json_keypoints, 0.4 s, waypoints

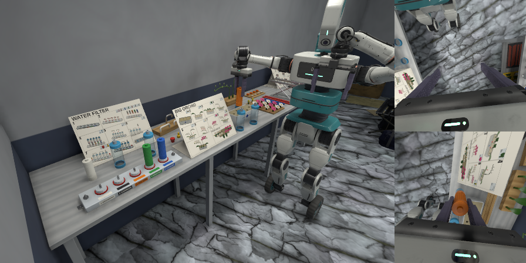R 438 -319 1079, 0 0 -100, 0 -100 0, 41. L 405 170 1186, 0 0 -100, 0 100 0, 128. Base. Camera 1502 471 1516, -58 -66 -48, -74 67 -2
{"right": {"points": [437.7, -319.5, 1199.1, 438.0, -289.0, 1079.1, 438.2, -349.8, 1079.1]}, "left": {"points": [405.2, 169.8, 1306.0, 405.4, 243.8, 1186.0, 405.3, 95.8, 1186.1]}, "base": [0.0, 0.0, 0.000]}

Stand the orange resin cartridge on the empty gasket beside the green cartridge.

{"right": {"points": [438.4, -319.4, 1199.0, 438.6, -293.9, 1079.0, 438.8, -344.8, 1079.0]}, "left": {"points": [406.0, 169.9, 1305.6, 406.0, 243.8, 1185.6, 406.0, 95.8, 1185.7]}, "base": [129.1, 0.0, 0.000]}
